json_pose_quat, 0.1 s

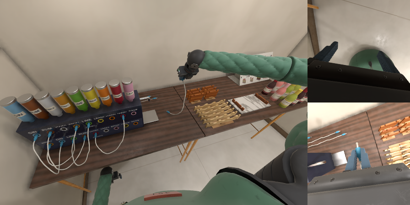R 709 -388 1161, 50 -4 -86, -9 -100 0, 12. L 439 243 429, 0 0 -100, 0 -100 0, 110. Base. Camera 135 -27 1611, 66 -19 -72, -28 -96 0
{"right": {"position": [0.709, -0.388, 1.161], "rotation": [0.010, 0.964, -0.043, 0.261], "gripper": 0.012}, "left": {"position": [0.439, 0.243, 0.429], "rotation": [0.001, -1.000, 0.000, 0.001], "gripper": 0.110}, "base": [0.000, 0.000, 0.000]}

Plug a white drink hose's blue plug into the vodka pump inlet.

{"right": {"position": [0.695, -0.349, 1.142], "rotation": [-0.007, 0.965, 0.016, 0.260], "gripper": 0.000}, "left": {"position": [0.440, 0.243, 0.429]}, "base": [0.000, 0.000, -0.001]}
